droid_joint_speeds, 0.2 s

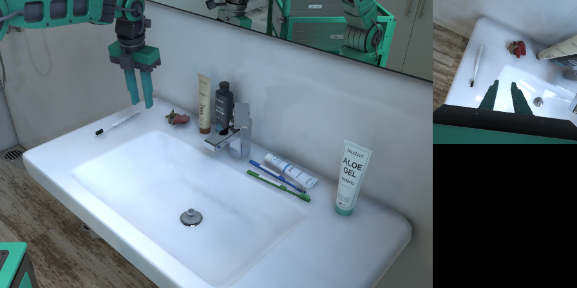R joints -52 28 10 80 10 66 -10, 621 510 993, 4 11 -99, 88 -48 -2, 35. Camera 793 -564 1550, 3 84 -55, 100 -3 0

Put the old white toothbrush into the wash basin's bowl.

[-0.49, 0.31, -0.12, -0.48, 0.38, 0.37, 0.29, 0.69]
